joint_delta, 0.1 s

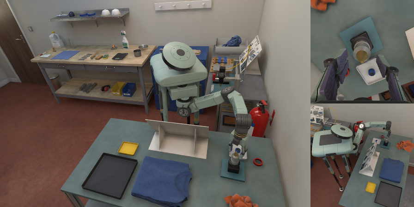R joints -65 119 82 82 62 100 -147, 729 169 1020, 0 0 -100, -82 -58 0, 58. Torso joints 587. Base. Camera 1417 -319 1977, -80 6 -59, 15 98 -11

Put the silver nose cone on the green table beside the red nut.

R498496503508503494497500
